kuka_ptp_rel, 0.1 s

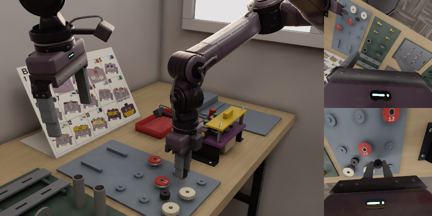R joints 83 12 -111 82 -67 -3 -19, 459 -22 50, -1 0 -100, 0 -100 0, 25. L joints 131 43 -136 90 -71 36 152, 524 287 303, -4 -14 -99, -36 92 -12, 110. Torso joints 851. Base. Camera 85 652 541, 51 -77 -38, -82 -57 3

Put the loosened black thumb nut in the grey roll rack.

R: PTP_REL {A1 -0.63, A2 -0.41, A3 -0.34, A4 -0.87, A5 0.55, A6 -0.19, A7 -0.38}
R: GRIP(19.7)
